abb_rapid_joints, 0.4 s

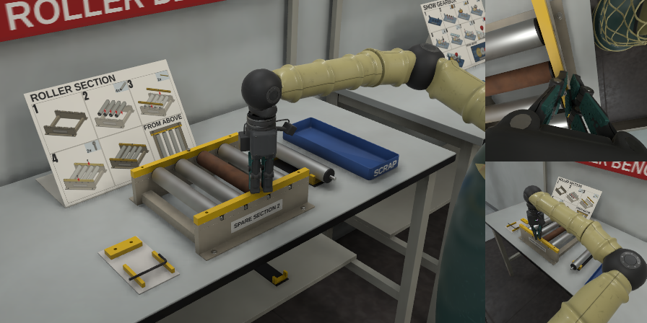R joints 102 0 95 97 -78 -93 -154, 552 292 117, 0 0 -100, -95 32 0, 9. Torso joints 504. Camera -442 853 783, 78 -41 -47, -46 -89 -1
MoveAbsJ [102.0,0.2,94.8,97.0,-77.7,-93.3,-154.0], vmax, fine, tool0;
g_MoveTo 8.6;
Set_torso [504.4];

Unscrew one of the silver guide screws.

MoveAbsJ [102.0,0.2,94.8,96.9,-77.4,-93.5,-155.0], vmax, fine, tool0;
g_MoveTo 23.8;
